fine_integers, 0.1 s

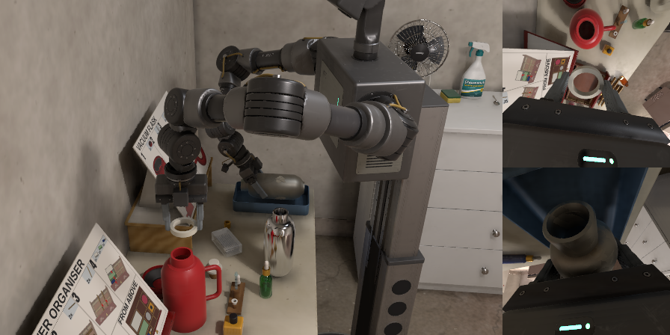R 248 -330 916, -56 12 -82, -21 -98 0, 88. L 535 281 1221, 0 0 -100, -100 9 0, 61. Base. Camera 525 1297 1955, -12 -86 -50, -99 13 1
24774,-33039,91629,-29257,3053,9180,8753,53537,28140,122135,-21179,23173,-27,6100,0,0,0

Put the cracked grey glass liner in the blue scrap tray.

24815,-32904,91314,-29237,3052,9229,7961,53523,28182,122139,-21192,23172,-43,5508,0,0,1
